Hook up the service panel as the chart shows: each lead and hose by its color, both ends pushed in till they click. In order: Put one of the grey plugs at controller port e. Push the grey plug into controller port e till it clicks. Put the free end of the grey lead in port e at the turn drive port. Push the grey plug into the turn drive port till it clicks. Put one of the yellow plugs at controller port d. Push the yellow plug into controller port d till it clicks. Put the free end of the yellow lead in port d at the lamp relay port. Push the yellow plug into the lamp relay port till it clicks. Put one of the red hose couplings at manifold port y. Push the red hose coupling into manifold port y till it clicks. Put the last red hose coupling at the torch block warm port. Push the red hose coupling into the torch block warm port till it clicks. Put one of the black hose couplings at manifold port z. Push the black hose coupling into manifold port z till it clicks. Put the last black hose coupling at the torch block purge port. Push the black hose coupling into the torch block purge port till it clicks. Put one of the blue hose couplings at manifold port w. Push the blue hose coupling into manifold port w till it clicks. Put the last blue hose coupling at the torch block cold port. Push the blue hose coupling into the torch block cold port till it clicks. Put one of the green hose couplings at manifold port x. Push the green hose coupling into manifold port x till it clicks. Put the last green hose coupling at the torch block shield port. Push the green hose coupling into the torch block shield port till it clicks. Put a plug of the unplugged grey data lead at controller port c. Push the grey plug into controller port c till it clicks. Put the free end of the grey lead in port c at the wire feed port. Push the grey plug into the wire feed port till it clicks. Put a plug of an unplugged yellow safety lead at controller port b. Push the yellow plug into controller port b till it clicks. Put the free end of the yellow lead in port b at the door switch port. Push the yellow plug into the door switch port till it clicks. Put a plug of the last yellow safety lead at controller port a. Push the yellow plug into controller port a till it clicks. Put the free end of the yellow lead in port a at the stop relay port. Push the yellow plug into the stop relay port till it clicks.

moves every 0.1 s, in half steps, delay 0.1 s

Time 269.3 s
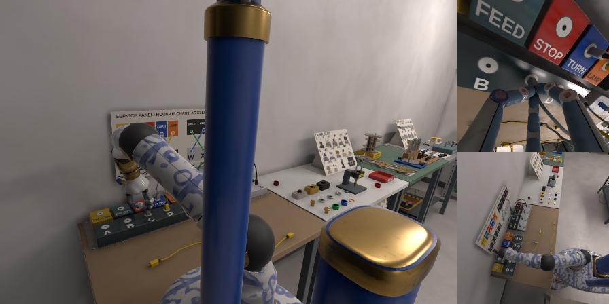C517 R425626468523596517578472556005t500492645i511508647m491506647e450537393

R499498497i510504499m488506500
R500494500m492504501
R495484497i503501501
R489472491498496499500t500499500
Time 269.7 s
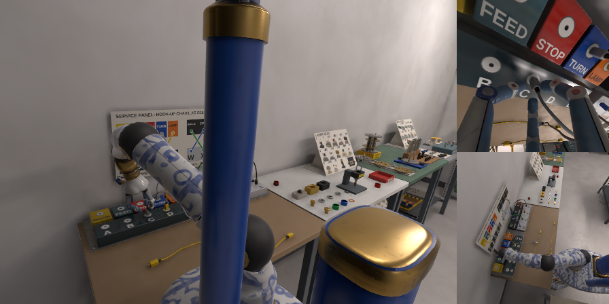C517 R424625468522596516578472556030t500477646i520512646m480512646e450536392

R489458483493490496500
R497452479490482493500
R523464477482470491500
R550482476474458488500
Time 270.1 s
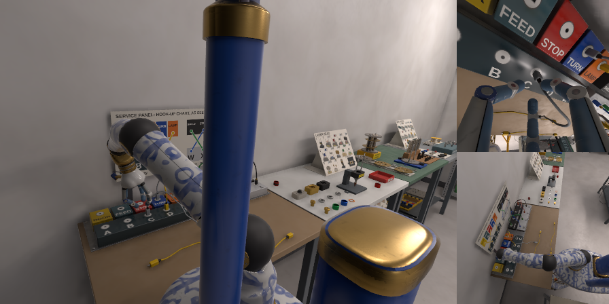C517 R423616464524596513570473566031t500477646i520512647m480512647e452531391

R570496477470450484500
R581506480467448485500
R584510479465446488500
R584510479463446490500
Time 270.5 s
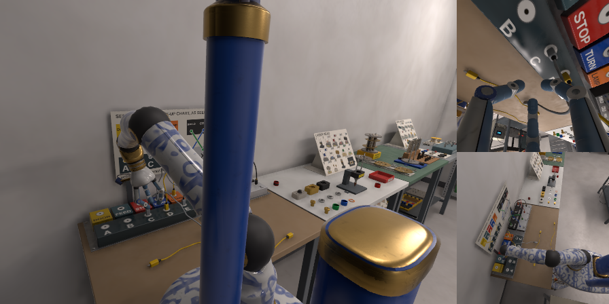C517 R439616458531595502538486592031t500477646i520512647m479512647e459524393

R585510477462446492500
R584510479461448493500
R577510482463450494500
R566510484466456497500
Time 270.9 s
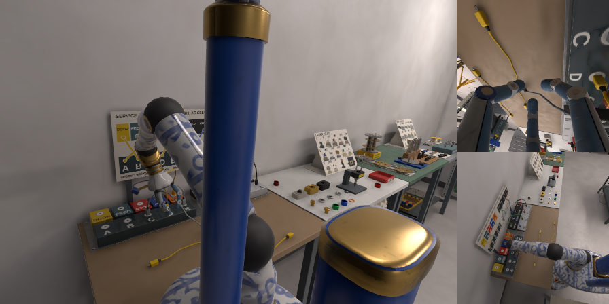C517 R458618453538592489498512599031t500477646i520512647m479512647e467520397

R547506488473466497500
R529504493482478498500
R512502496491490499500
hold
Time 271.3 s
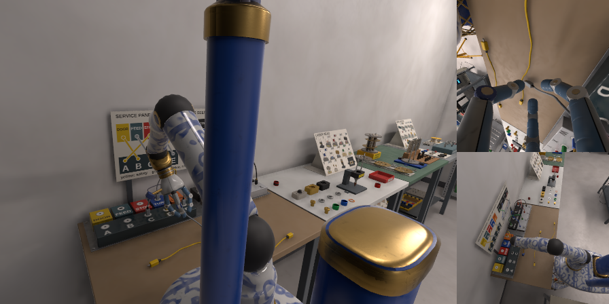C517 R466619451542589483476529593031t500477646i520512647m479512647e469520400

hold
hold
B502500500
B509501500
B515501500
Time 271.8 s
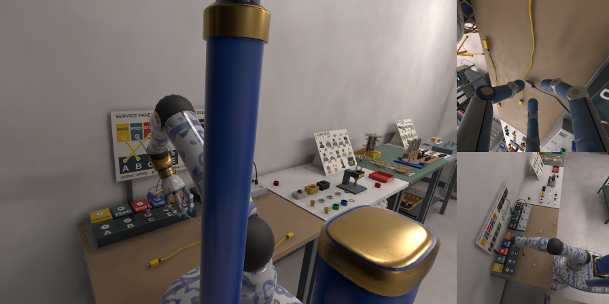C517 R467619451542589482476530592031t500477646i520512647m479512647e469520400

B516500500
B510500500
hold
hold
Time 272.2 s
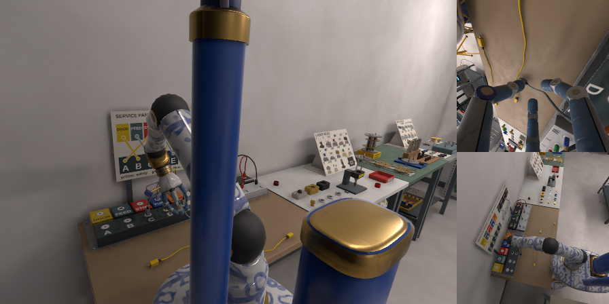C517 R463619456542589482476530592031t500477646i520512647m479512647e465520404

hold
hold
hold
R504500501494494501500
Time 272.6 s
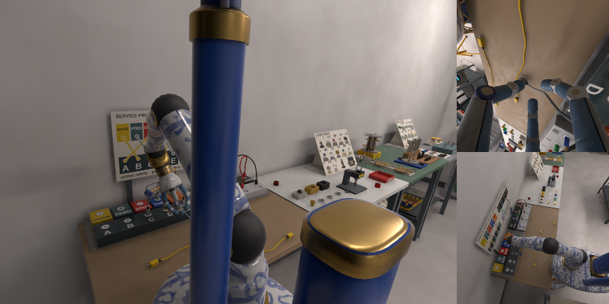C517 R463619455542589482476530592031t500477646i520512647m479512647e465520404

R508502506487486501500
R517506511480476501500
R523508513472466503500
R530510516465460506500
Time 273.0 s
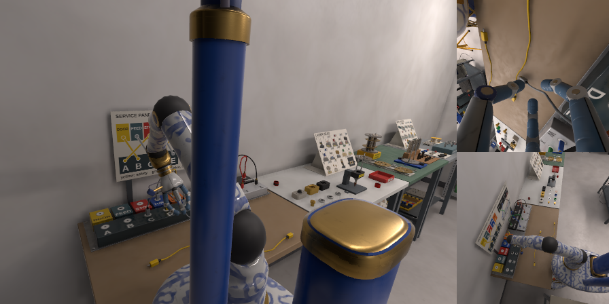C517 R466620457544587478464540584031t500477646i520512647m479512647e467523409

R535512519461458505500
R537512520460456507500
R534514518460458509500
R533518512464464510500
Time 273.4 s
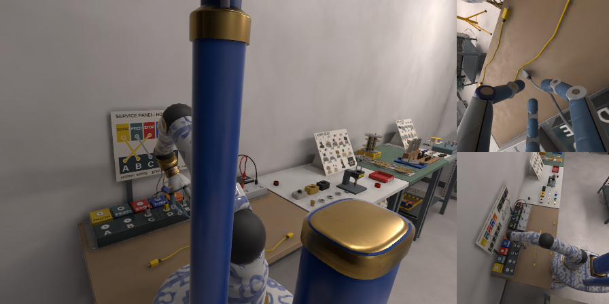C517 R473622461549581468438558553031t500477646i520512647m479512647e471529419

R529522507471472507500
R519522503481482504500
R510518499491490503500
R506510499
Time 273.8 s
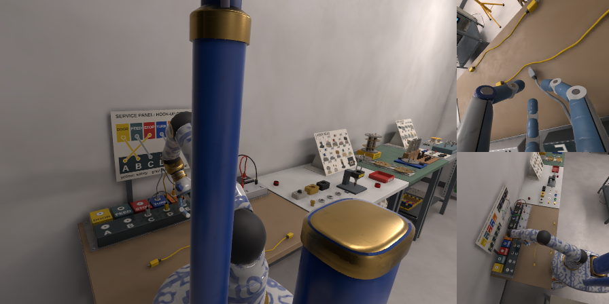C517 R478627462551577462428563529031t500477646i520512647m479512647e473534423

hold
hold
hold
R496488502498498499500
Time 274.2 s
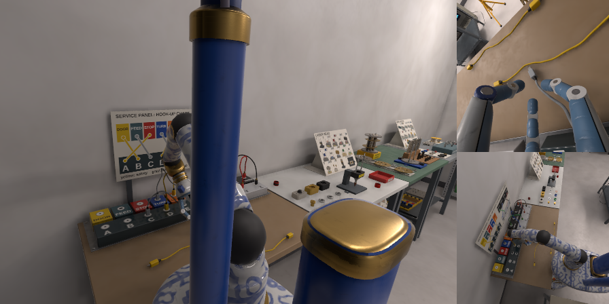C517 R479627462551577462427562528031t500477646i520512647m479512647e473534423

R494474506496498502500
R494466508492494509500
R498464511483488515500
R503476514474480524500
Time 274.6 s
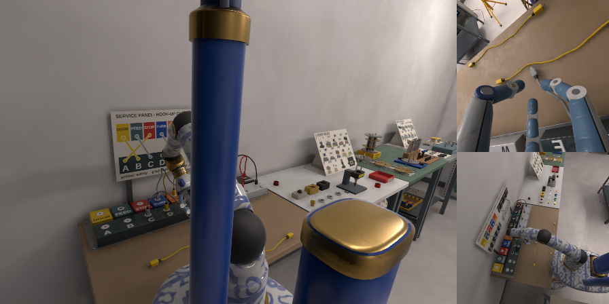C517 R478621463548577459422559520031t500477646i520512647m479512647e475533424

R511492517467474531500
R517504514463470538500
R520510513462470542500
R520514513464468543500
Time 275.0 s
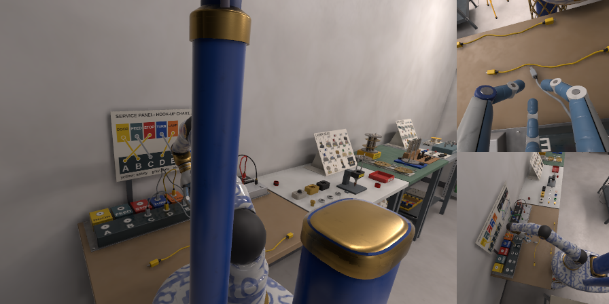C517 R480621466537577448408536488031t500477646i520512647m479512647e484537431

R518516512468470544500
R516520508473474540500
R515522503478480533500
R511522498486486522500
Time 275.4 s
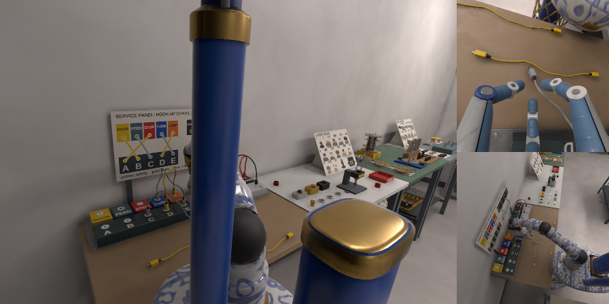C517 R484625468526574438406503465031t500477646i520512647m479512647e492544437

R507518497492492512500
R502510497
R501502498
hold
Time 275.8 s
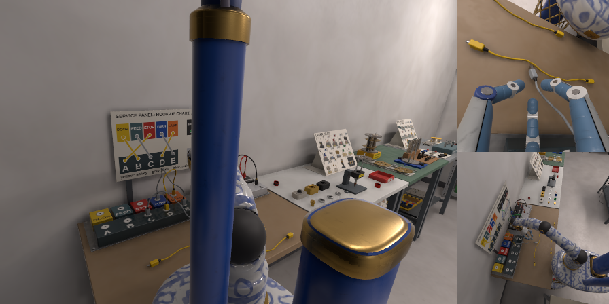C517 R485627467524573436408497461031t500477646i520512647m479512647e493546438

hold
R503506495499500502500
R511516488498498503500
R518530481495496504500
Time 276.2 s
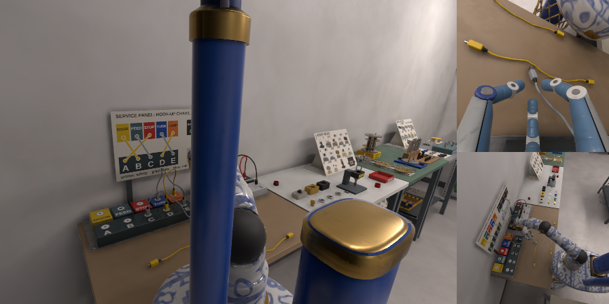C517 R485628466524573436408496461031t500477646i520512647m479512647e493546438

R519538474494494506500
R516538472494496506500
R510532471497498505500
R503526473499498502500
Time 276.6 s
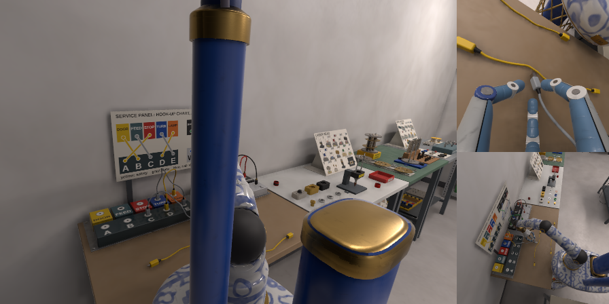C517 R489637460523571434410490458031t500477646i520512647m479512647e496546439

R498518477
R497512483500500500500
R498508489
hold
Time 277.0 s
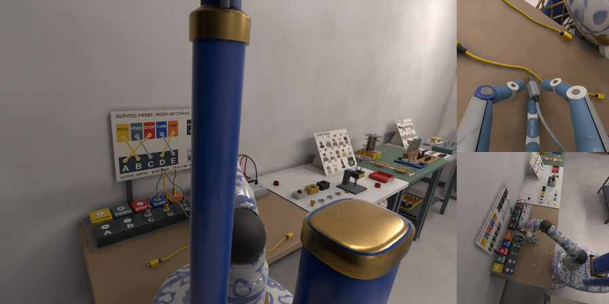C517 R489640456523571433410490458031t500477646i520512647m479512647e496545438

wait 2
R500502500t500504500i495497500m505498500
R500504500
R500506500t500504501i494497500m505497500
Rt500504500i494497499m505497499
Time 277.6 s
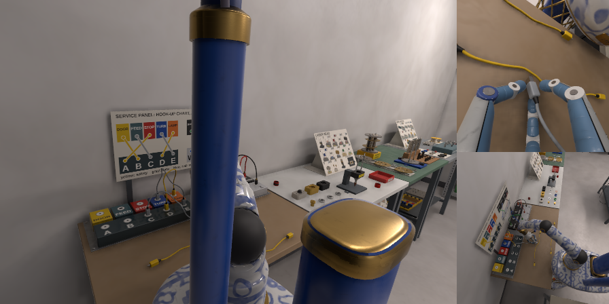C517 R488641456523571433410490458023t500480646i516509647m483510647e496546438

R500502500t500505500i494497499m504497500
Rt500506500i499500499m500499500
Rt500501499i497499498m502499499
Rt500503498i492496496m506497497
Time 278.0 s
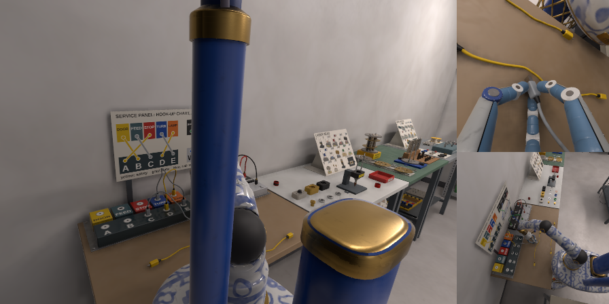C517 R488641456523571434410490458017t500485647i515508647m485508647e496546439

Rt500506496i488493494m510494495
Rt500507497i487493494m511494495
Rt500505497i490495495m510497495
Rt500504498i491496496m508498496
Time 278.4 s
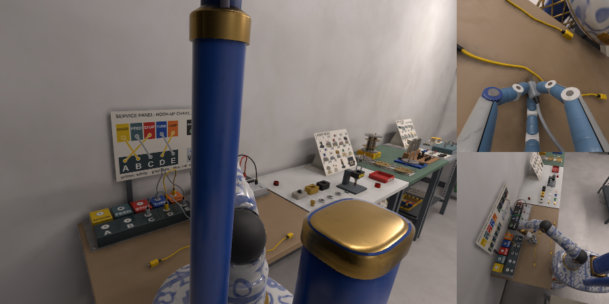C517 R488641456523571433410490458014t500485646i513507646m486506646e496546439

R500494500t500505498i489495495m510497496
R499486502503502499500m511497495
R496470502507504497500t500506497i488495494
R489456505512508496500t500505498
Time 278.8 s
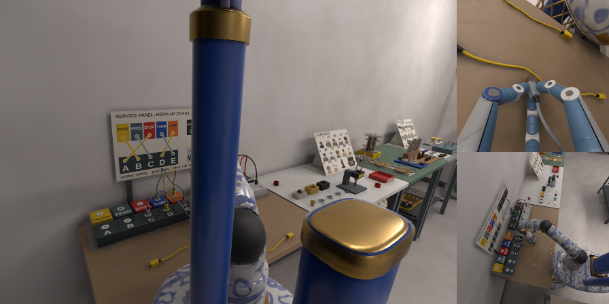C517 R488639456523572434409491459013t500486646i514507647m487507646e496543437

R469448506521514494500
R445446504530520491500i487495494
R421448503538528489500
R402450502543534490500
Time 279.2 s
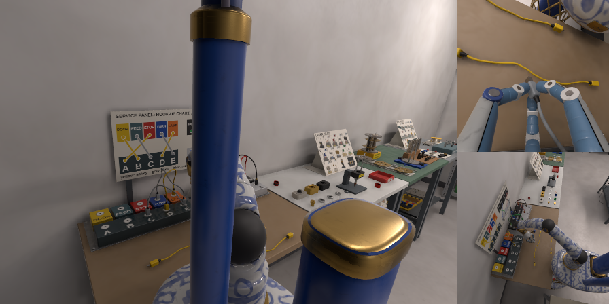C517 R479629458520582446405503470013t500486646i514507647m487507646e492529429

R391452502546540492500
R389456500547542495500
R390458503547542498500t500506497i485495492m512497494
R390462506547542502500i484494491m514496493
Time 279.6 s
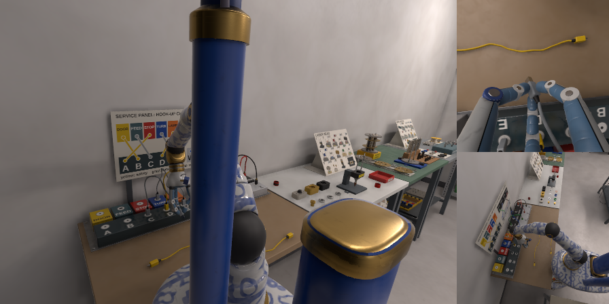C517 R456619459513595473401514502013t500486646i514507647m487507646e483517415

R388470512546544507500t500508496i483493490m515495492
R390482520545544508500m515495493
R391492526544544513500
R391500530544546517500t500507497i483494491m515496493
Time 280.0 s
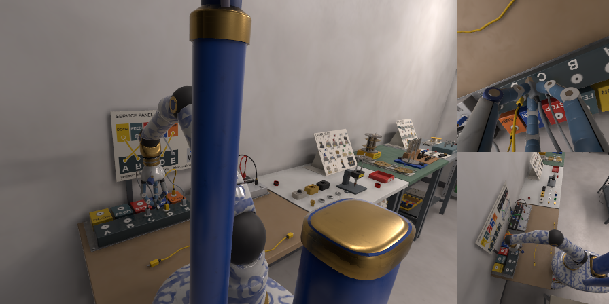C517 R431614464505600504407503538012t500487645i513506647m487507646e472515404

R391502533543544519500
R393504534542542523500
R401510533539538524500
R417518531535534523500
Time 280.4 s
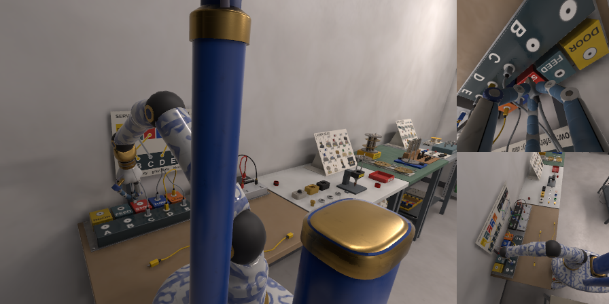C517 R407614472496594534426475563012t500487645i513507647m487507646e458521397

R441530528526524519500
R467540521517514514500
R486540517512508508500
R497532512507506504500t500506497i482495490
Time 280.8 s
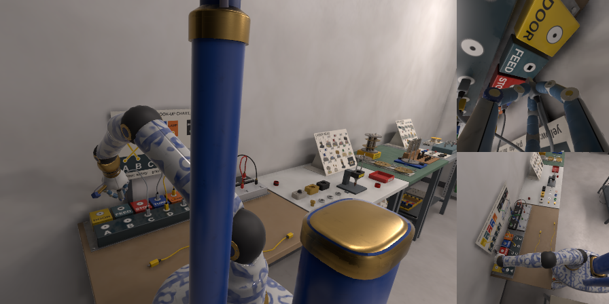C517 R395620477492587549441456568012t500487645i513507647m487507646e449529394

R501520506503502502500t500504498i484496492m513497494
Rt500502499i486497494m511498495
Ri486497493
R502500501i484496492
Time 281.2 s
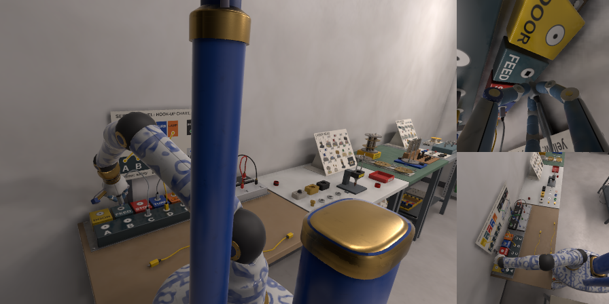C517 R395624478492586551443454568013t500486645i513507647m487507646e448531394

hold
hold
R503506502495498511500
R505512503490496522500i484495492
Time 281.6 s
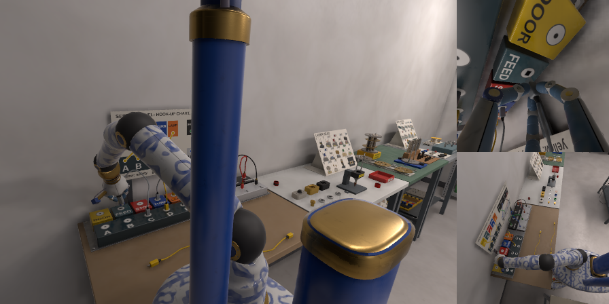C517 R395625478489586550444453568013t500486645i513507647m487507646e449530395

R505512503492496516500i483495491m513497494
R500510500t500504498i482494490m514497493
R498510499t500502499i483495491m513498494
R500510500i485496492m512498495
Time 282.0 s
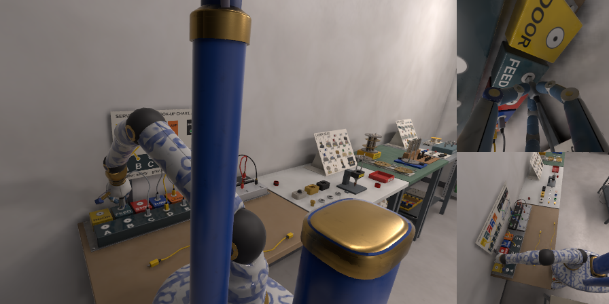C517 R395627478482587547446452569013t500486645i513507647m487507646e452529398

R502510501
R500510500
R502510501t500502499i483495491m514497494
Rt500503499i482494491m515496493
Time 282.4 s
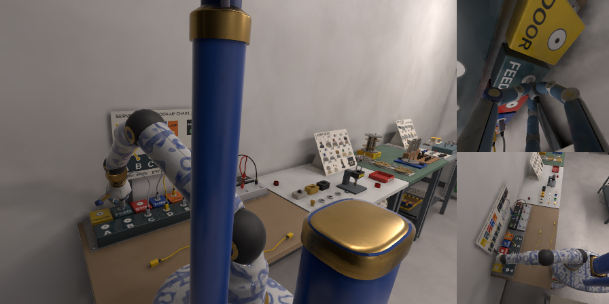C517 R395629479482586547446451569013t500487645i513508647m487508646e452530399

Rt500504498i482494490m517496492
hold
Rm516496492
Ri483494491m514495493
R500502500t500501499i491497496m507498497
R500500500t500499500i500500501m500500501
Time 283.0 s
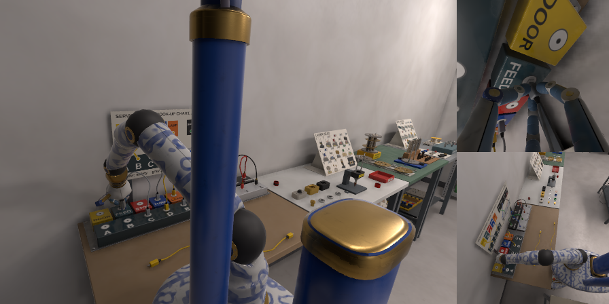C517 R395629479482586547446451569012t500488645i513508647m487508646e452530399

R502496501494498498500i501501500m499501500
R501490503487498498500t500498500i501501499
R499484504479496498500i501501499m499501499
R501482503478496497500
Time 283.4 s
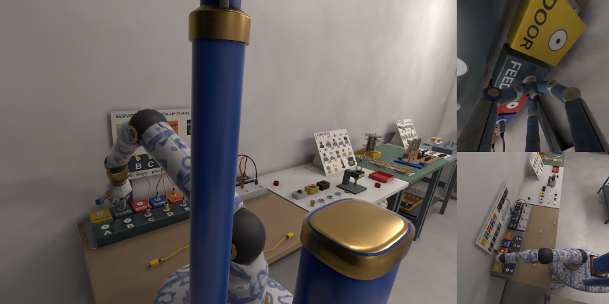C517 R395628479482590541445457571017t500486645i515509647m485509646e455530404

R501482503476494496500
R499482504473494497500
R499488504479496498500t500499501i501500500
Rt500498501m499500501
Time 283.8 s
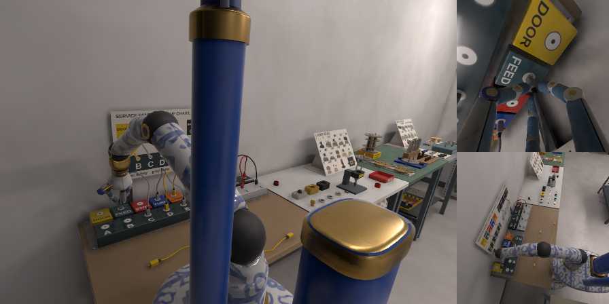C517 R396624479483596524441471576018t500485645i516509647m485509646e459533412

Rt500497502
R500498500
Ri499500500
Rt500505500i495497500m504497500
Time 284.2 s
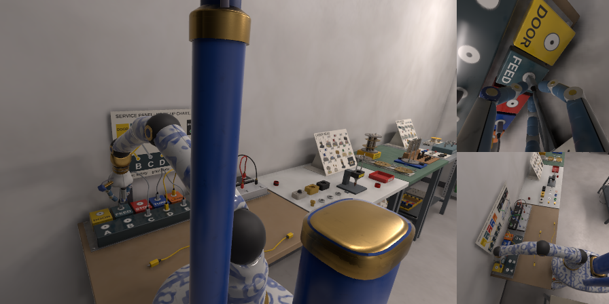C517 R395624479483596522441473576021t500482647i517509647m484509647e459533412

hold
Rt500505500i495497500m505497500
Rt500505500i495497500m505498500
Rt500505500i495497500m505498500
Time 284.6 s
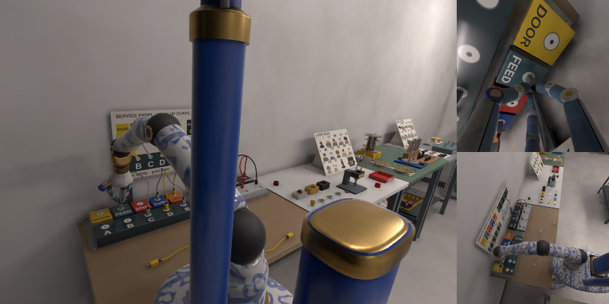C517 R395624479483596522441473576010t500487647i512507647m488507647e459533412

Rt500505500i499499500m505497500
Rt500506500i500500499m505497500
Rt500502499i496498498m502498499
Rt500508496i487492494m510494494
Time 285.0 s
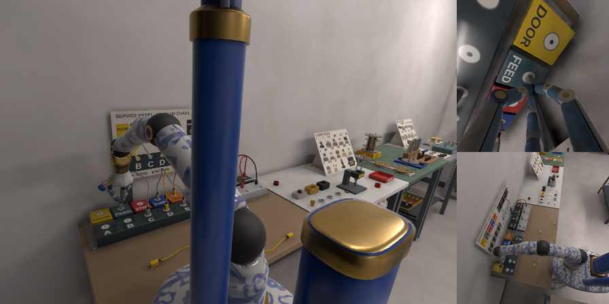C517 R396623479483596522441473576004t500492648i510506647m492505648e459533412

Rt500513492i480488489m517490488
Rt500514492i480488488m518489488
Rt500515491i479488486m520488486
R501506498t500516490i478487485
R503514499m520488485
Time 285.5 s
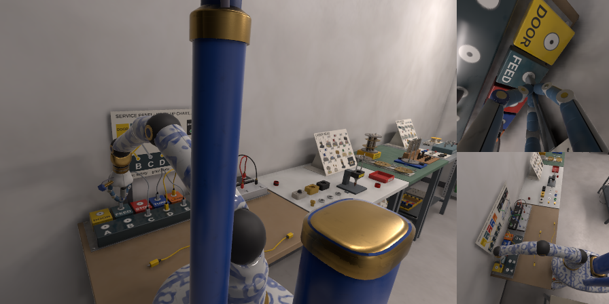C517 R395623479483596522441473576002t500492647i509505647m492504647e459533412

R503520499t500516491
R502526497
R502526497
R503528495
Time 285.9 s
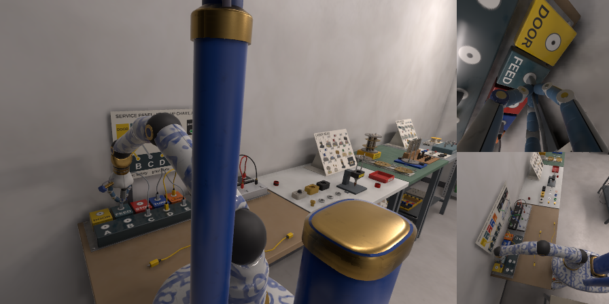C517 R396625478482596522441472576001t500493646i509506647m492505647e459533412

hold
R506522494
hold
R505522496
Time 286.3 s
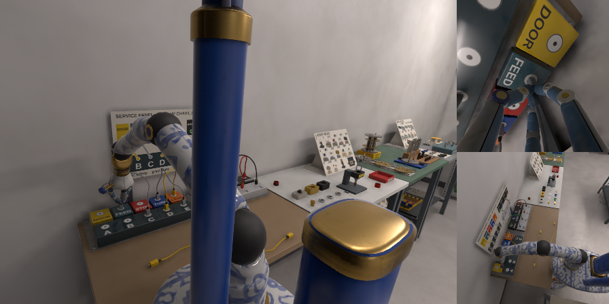C517 R396625478482596523441471576002t500494646i508507647m492506647e459532411

hold
hold
R505514496t500513492i479486486m520487486
R505506496t500506495i487490491m512491491
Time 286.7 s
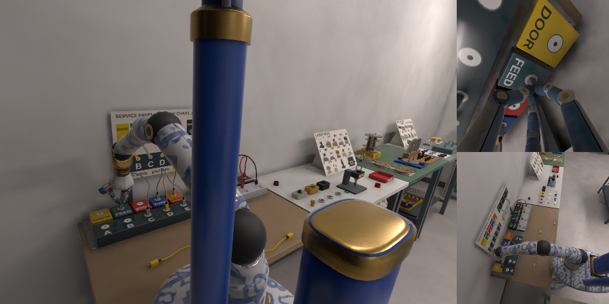C517 R396625478482596523441471576002t500494646i508507647m492506647e460532411

R504506498t500493499i501498497m499499497
R504504498t500485501i509503500m490504500
R504502498t500484501i511504500m489505500
R501496498t500490502i510504501m490505501
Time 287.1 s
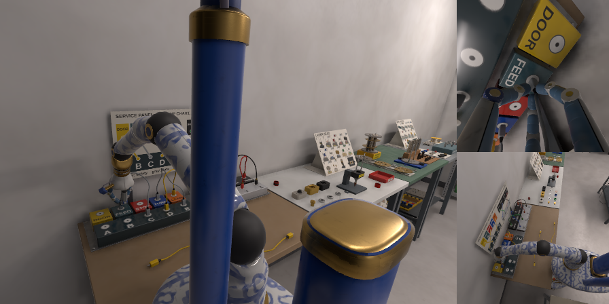C517 R397626478483596522441472576020t500481646i515509646m485509646e460532411

R501490498t500497500i504502500m496502500
R504484493500502500500
R507474483500512500500t500501500i499500500
R506464470498524499500
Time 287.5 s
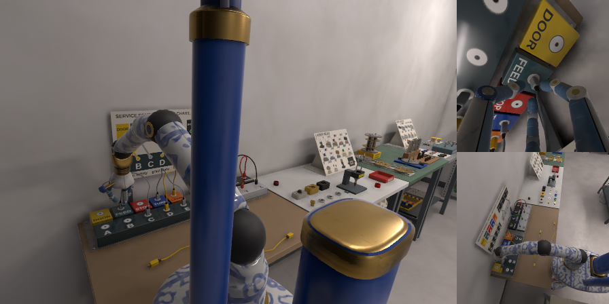C517 R398622476484596522444472578028t500478646i519511646m481511646e460529409

R506460456498538499500
R507458447498550499500
R507452442498552499500
R508444441498546499500
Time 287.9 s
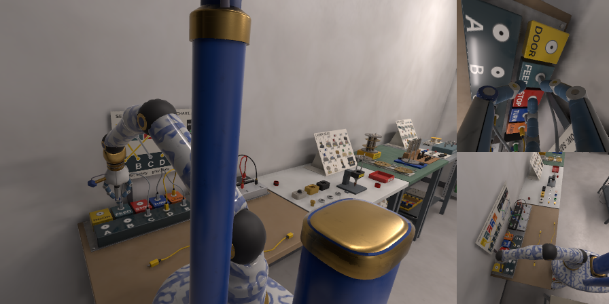C517 R399613465491596525473473593027t500479647i519511647m481511646e458521397

R512436443496532502500
R519430446494522506500
R543444450487516508500
R568468452481516511500
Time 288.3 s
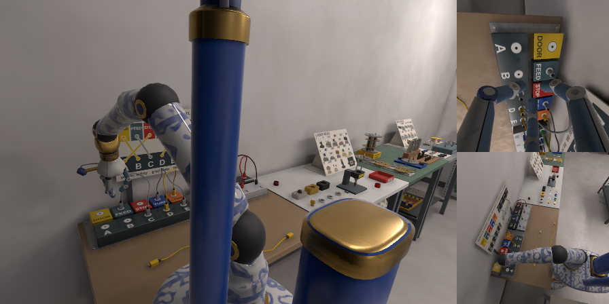C517 R404600453492597522493477597027t500479647i519511647m481511646e466510388

R593494454476518515500
R615514454472520520500
R622526454471522519500
R626528455467522517500
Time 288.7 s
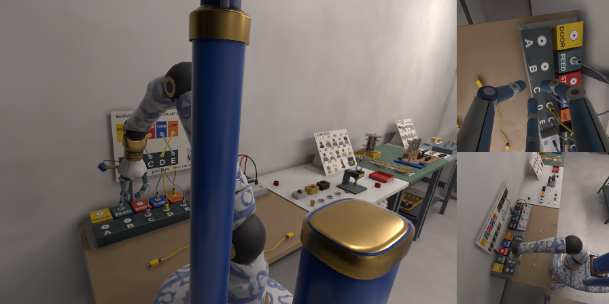C517 R427602442480598506510496599027t500479647i519511647m481511646e484499384

R624528455466520516500
R626530455466522516500
R627532457464522514500
R626534462464522514500
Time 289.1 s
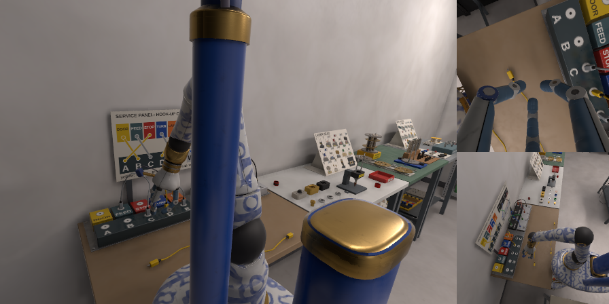C517 R454608431467594487525522594027t500479647i519511647m481511646e498496384

R625536468462520513500
R626542473459520511500e512522565
R627544479457520510500e509534588
R629546480457520510500
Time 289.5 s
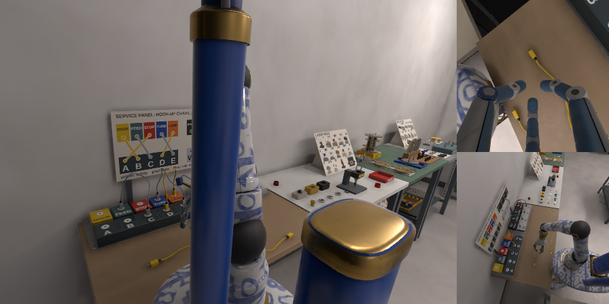C517 R480616424454583467535551579027t500479647i519511647m481511646e502500396

R628546482457520507500
R626548481457518507500
R605550479461514505500
R579550478464512503500
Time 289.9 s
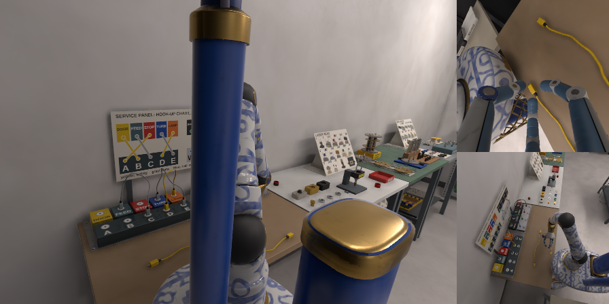C517 R505626419444567451541574554027t500479647i519511647m481511646e511515419

R547540483474508502500
R519528489486504500500
R504514493
hold
